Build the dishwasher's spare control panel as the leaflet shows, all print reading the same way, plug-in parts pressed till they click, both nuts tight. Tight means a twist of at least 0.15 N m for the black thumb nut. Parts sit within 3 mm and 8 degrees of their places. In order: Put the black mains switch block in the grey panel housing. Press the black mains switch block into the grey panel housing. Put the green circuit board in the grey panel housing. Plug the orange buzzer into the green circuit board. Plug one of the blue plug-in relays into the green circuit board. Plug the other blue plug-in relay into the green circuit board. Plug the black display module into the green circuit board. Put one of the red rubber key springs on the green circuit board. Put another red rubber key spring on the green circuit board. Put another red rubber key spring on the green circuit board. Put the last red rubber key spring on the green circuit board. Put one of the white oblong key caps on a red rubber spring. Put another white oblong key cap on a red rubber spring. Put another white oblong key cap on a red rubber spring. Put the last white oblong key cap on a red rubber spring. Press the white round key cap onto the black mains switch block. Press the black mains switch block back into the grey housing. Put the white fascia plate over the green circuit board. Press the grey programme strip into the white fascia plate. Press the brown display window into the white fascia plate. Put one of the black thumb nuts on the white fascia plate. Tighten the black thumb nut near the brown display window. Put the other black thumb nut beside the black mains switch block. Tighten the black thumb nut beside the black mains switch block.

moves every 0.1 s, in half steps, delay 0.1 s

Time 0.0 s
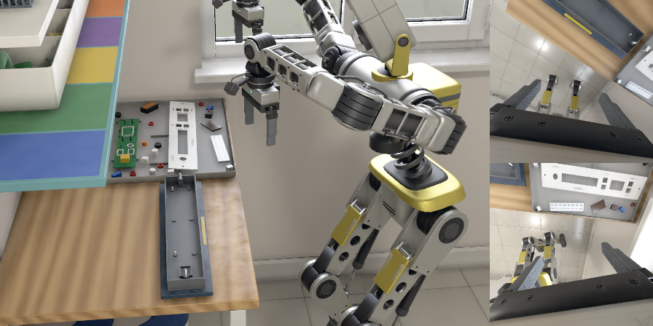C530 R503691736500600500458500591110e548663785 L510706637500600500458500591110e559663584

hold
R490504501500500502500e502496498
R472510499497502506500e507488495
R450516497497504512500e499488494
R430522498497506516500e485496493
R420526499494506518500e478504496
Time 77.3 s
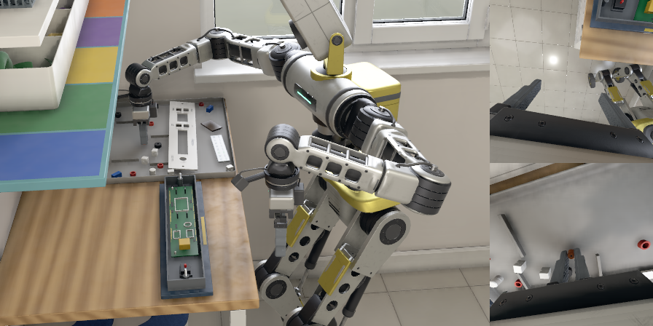C530 R424763733500600500492500600012e481702776 L519721552500600500503500600110e588688545

R514428477
R516436453
R520456430
R525476420
R528490418
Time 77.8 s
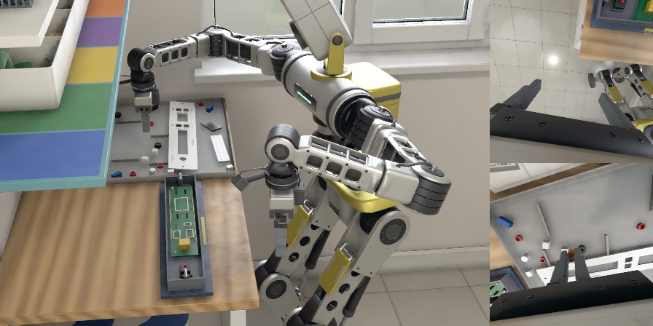C530 R429748721500600500492500600012e479700774 L519721552500600500503500600110e588688545

R530498418500498500500e469502465
R532502417
R536500413
R538500413
R536498413
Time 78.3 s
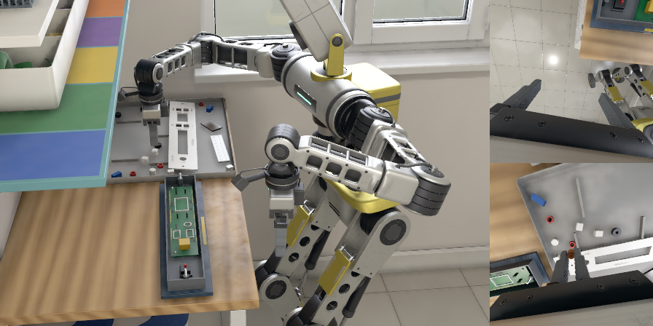C530 R438747697500600500491500600012e470701763 L519721552500600500503500600110e588689545

R532496415
R532496417500498500500
R532500417
R530504412e476500430
R526504410498498500500
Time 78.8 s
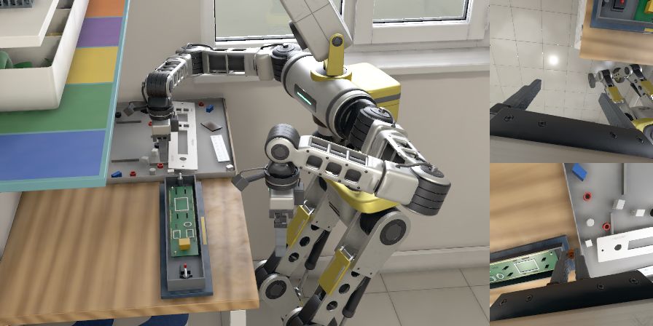C530 R447747672500600501490499600012e460703741 L519721552501600500503500600110e588688545

R526502412
R530502416
R532500419
R532502417500498500500
R530500414
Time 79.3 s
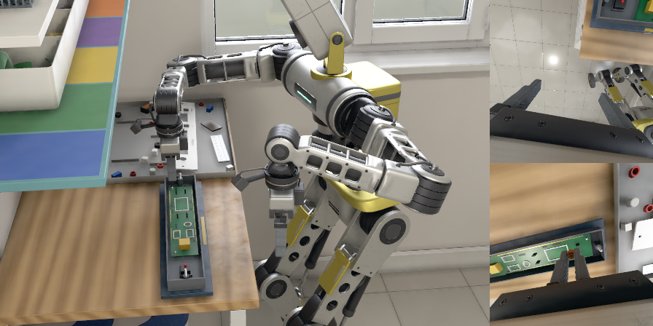C530 R454747651500600500489500599012e457704724 L519721552500600500503500600110e588688545

R530500414
R530506418e511496423
R527516422e515496427
R523526426
R520534432
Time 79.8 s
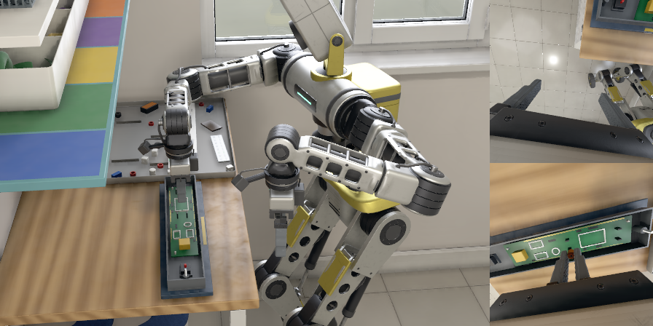C530 R462750628500600501488499599012e459704701 L519721552500600500503500600110e588689545

R514540455
R506540480
R500526496
hold
hold
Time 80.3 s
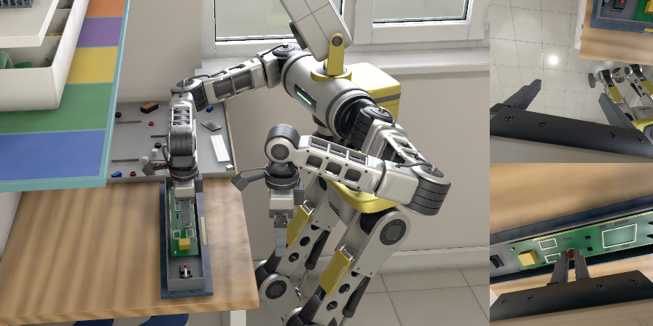C530 R464758620500600500488500599012e463708692 L519721552500600500503500600110e588689545

hold
R500500500
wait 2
R502502502
R504504502
R506506503
R506506503
hold
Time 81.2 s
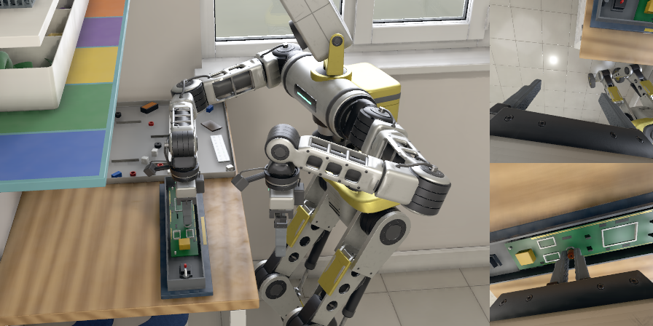C530 R465759620500600500488500599012e463708692 L519721552500600500503500600110e588689545

R500500500498500500500
R500500500
hold
hold
R498502498
R498502496500500502500
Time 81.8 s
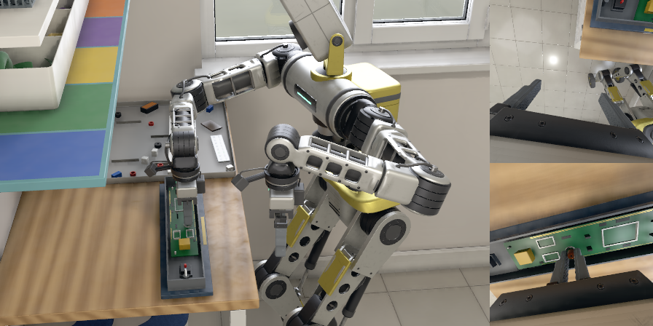C530 R465759621500600499488501599012e463709693 L519721552500600500503500600110e588689545

hold
hold
R500500500
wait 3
R500502500
R502504500
hold
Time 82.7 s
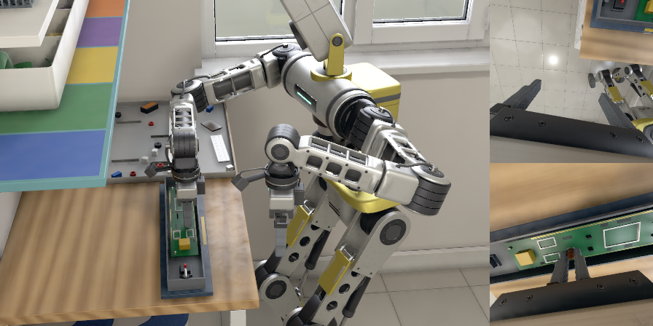C530 R465760620499600499488501599012e463709692 L519721552500600500503500600110e588689545

R500504500
R500504500
R500504500
R500506500
hold
hold
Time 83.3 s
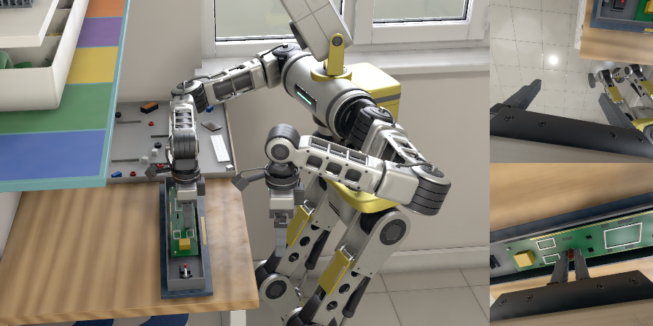C530 R465761620499600499488501599012e463709692 L519721552500600500503500600110e588689545

hold
hold
hold
R502506498
R502510498
R502512498
R502514498
R502516500
R502518500
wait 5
R502514500
R502510500
R502504500
R502502498
R502500498
hold
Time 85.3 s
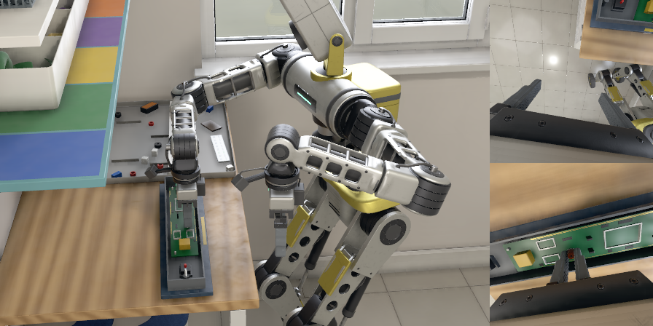C530 R465761620499600499488500599013e463709692 L519721552500600500503500600110e588689545

hold
R502500498500500498509
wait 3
R502500498500500500509
R502498498
hold
R502496498
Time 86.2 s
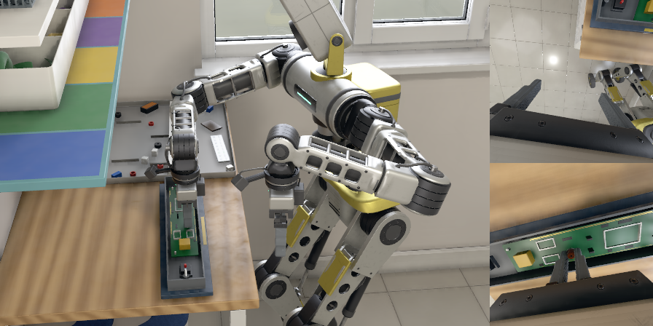C530 R465761620500600500489500599013e464709692 L519721552500600500503500600110e588689545

R502494498
R502494500
hold
hold
hold
hold
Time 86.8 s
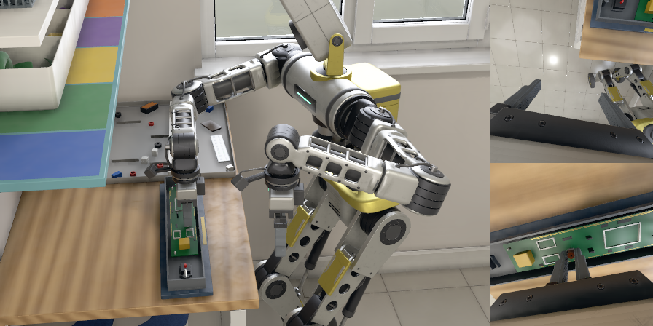C530 R465760620500600500489500599013e464709692 L519721552500600500503500600110e588689545

hold
R502500498
R500502498
R500506500
R500506500
R500506500
hold
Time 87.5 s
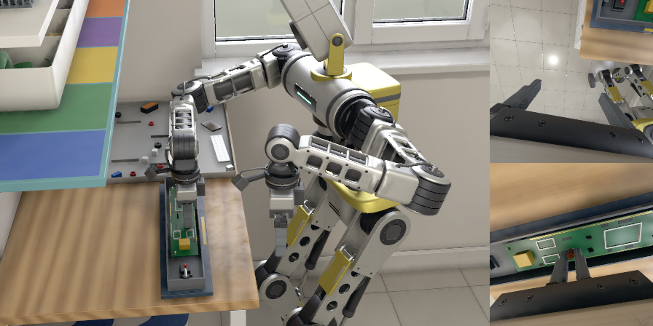C530 R465761620500600500488500599014e464709692 L520721552500600500503500600110e588689545

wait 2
R500502500500500500514
R500502500500500500507
hold
R500500500
hold
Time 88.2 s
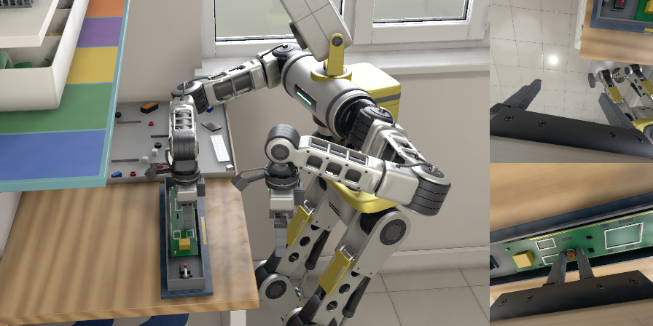C530 R465761620500600500488500599020e464710692 L519721552500600500503500600110e588689545

hold
R500480500
R498460502500498500500
R485448513500494500500
R472448526500488498500
R458458540500482498500e482472539
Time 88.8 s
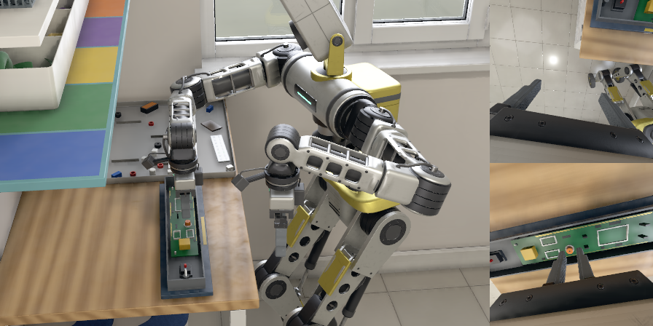C530 R463753622500600500485500599020e463706693 L520721552500600500503500600110e588689545

R451474554502480500500
R444488561502480500500
R444498563500480500500
R446502567500478500500
R446504567500478500500
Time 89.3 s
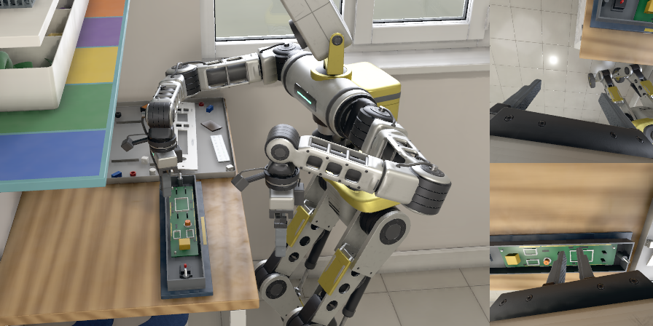C530 R449748637500600500467500594020e458702706 L519721552500600500503500600110e588688545

R446504565500480500500
R446502563500480500500
R444500565502480500500e498490548
R442498569502480500500e500488548
R444498569500480500500e502492548
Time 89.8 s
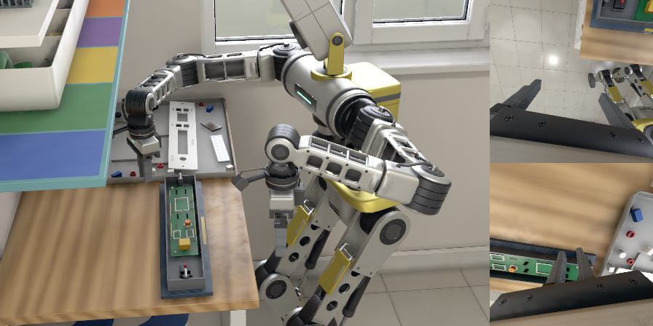C530 R433748657500600500447500585020e457701725 L519721552500600500503500600110e588688545

R448500568500480500500
R448500566500480500500
R446498565500480500500
R446502565500480500500
R448508566500482502500
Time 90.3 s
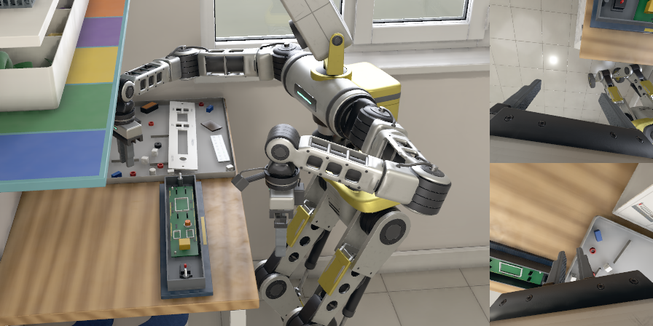C530 R420748674501600500433501575020e458701734 L519721552500600500503500600110e588688545

R452524560500482502500
R461540553502484500500
R477546530
R493542509
R500526498
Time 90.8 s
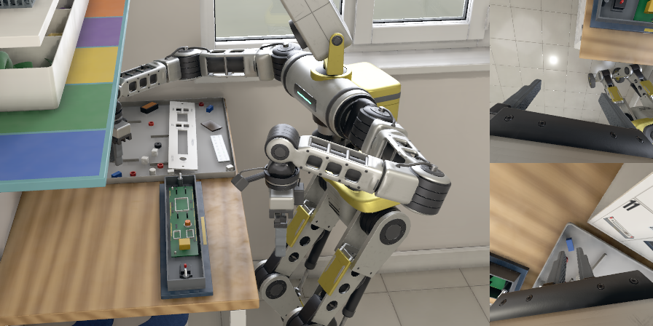C530 R410757686501600500425500566020e459704739 L519721552500600500503500600110e588688545

hold
hold
hold
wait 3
R500514500498500500503e502498504
R502530500
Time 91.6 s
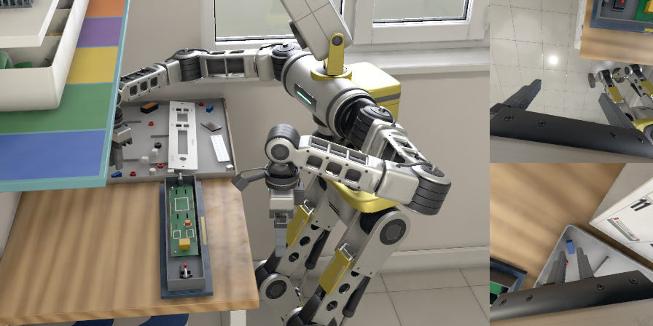C530 R410759686500600500425500566020e459705739 L519721552500600500503500600110e588688545

R504534500500502500495
R506530501
R504516498
hold
hold
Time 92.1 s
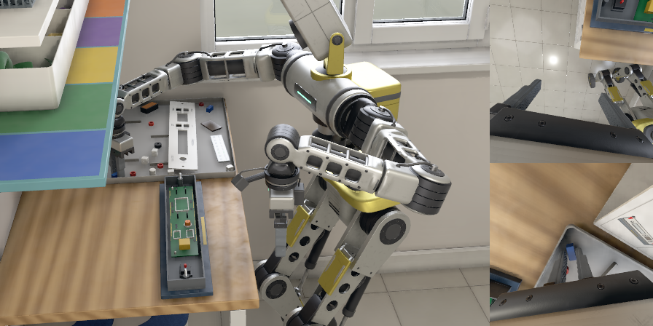C530 R411766686500600500425500567018e460707739 L519721552500600500503500600110e588688545

R500500500500500500482
hold
hold
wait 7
R500482500
R502462500
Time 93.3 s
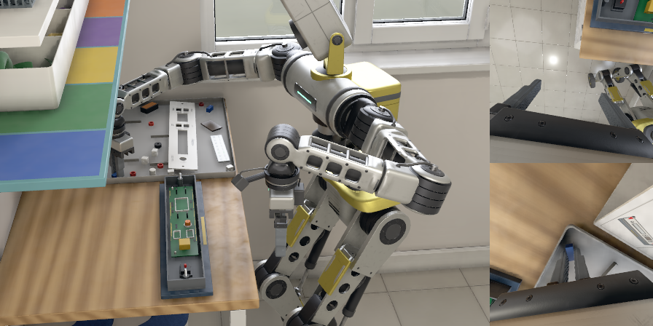C530 R411765686500600500425500567012e460707739 L519721552500600500503500600110e588688545

R511442491500494500500
R520434478500488500500
R530438459500482500500
R539454441500478500500
R547476430502474498500
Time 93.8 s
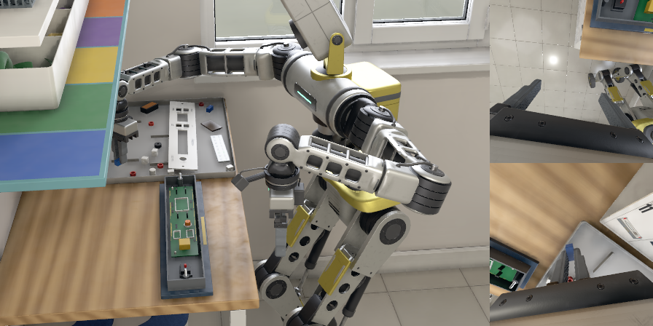C530 R416750680500600500419500559012e459702739 L519721552500600500503500600110e588688545

R549492424500474498500e492492457
R551500422500474500500
R551500422500474500500
R549500424500474500500
R549500424498476500500
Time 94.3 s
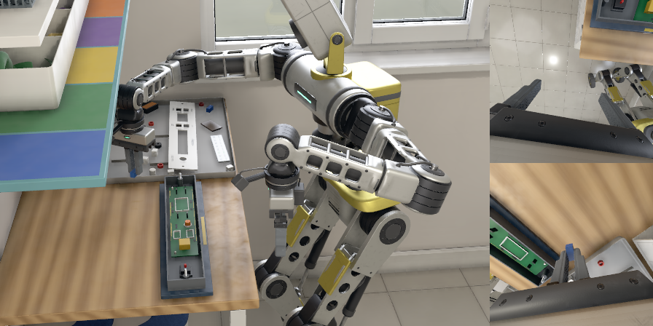C530 R430748659500600501407500537012e457700726 L519721552500600500503500600110e588688545

R551500424498476500500
R551498422500474500500
R549498420500474500500e506492430
R547498420500474500500
R549496422500476500500
